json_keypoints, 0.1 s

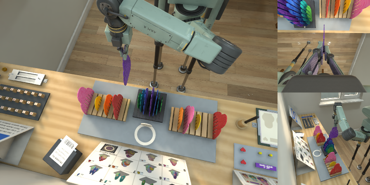R 490 -238 1083, 1 -1 -100, 2 -100 1, 2. Camera 870 -55 1650, -36 -14 -92, -22 97 -6
{"arm": {"points": [488.9, -237.2, 1203.0, 489.6, -227.3, 1082.9, 490.0, -249.5, 1083.1]}}

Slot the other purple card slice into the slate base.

{"arm": {"points": [474.7, -206.1, 1202.0, 474.7, -196.7, 1082.0, 475.0, -216.7, 1082.1]}}
